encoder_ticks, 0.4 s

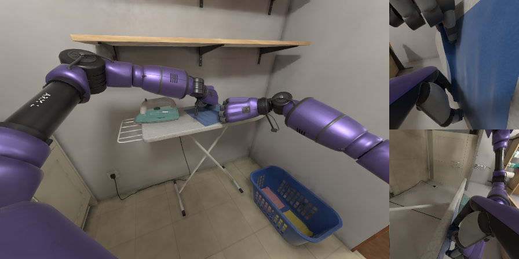R joints 96 11 -73 62 -55 46 53, 988 193 898, 64 64 -43, -70 71 1, 0, tips 27 69 215, 29 94 218, 12 79 110, -18 75 98, -39 73 89. L joints 129 32 -123 83 50 -44 9, 1120 389 901, 57 61 -55, -70 71 8, 32, tips 26 -42 218, 26 -123 220, 11 -77 129, -17 -71 116, -37 -69 104. Torso joints 204. Camera 201 37 1259, 78 36 -51, 41 -91 -1
3141,2172,1218,2753,1427,2576,2657,0,27,69,215,29,94,218,12,79,110,-18,75,98,-39,73,89,3512,2416,651,2991,2619,1547,2154,32,26,-42,218,26,-123,220,11,-77,129,-17,-71,116,-37,-69,104,204

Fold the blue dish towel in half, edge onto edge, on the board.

3141,2171,1216,2749,1426,2577,2655,0,29,91,207,33,70,208,12,79,109,-18,76,97,-38,73,89,3513,2426,651,3002,2620,1541,2156,33,26,-40,218,27,-121,219,11,-77,130,-17,-70,116,-37,-69,104,204
